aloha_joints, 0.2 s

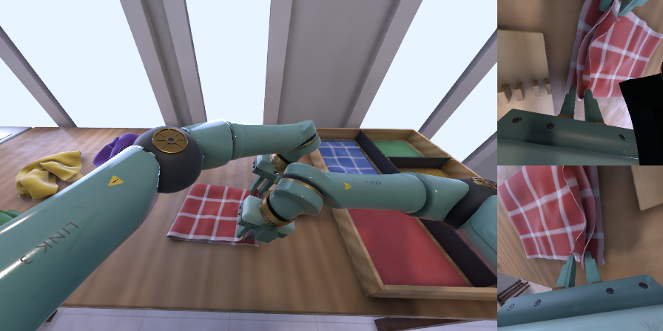R joints 90 31 -84 125 -131 81 73, 424 8 27, 6 46 -88, -5 -88 -47, 18. L joints 111 -20 -115 46 -123 124 14, 562 -25 28, -2 47 -88, 8 88 47, 16. Torso joints 172. Base. Head 0 42. Camera 229 0 430, 74 0 -67, 0 -100 0
[1.944, -0.345, -2.006, 0.798, -2.151, 2.168, 0.251, 0.15, 1.570, 0.539, -1.466, 2.176, -2.292, 1.413, 1.281, 0.16, 0.172, 0.000, 0.000, 0.000, 0.000, 0.732]

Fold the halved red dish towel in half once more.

[1.965, -0.369, -2.010, 0.768, -2.141, 2.191, 0.222, 0.15, 1.589, 0.559, -1.447, 2.195, -2.265, 1.429, 1.272, 0.16, 0.172, 0.000, 0.000, 0.000, 0.002, 0.733]
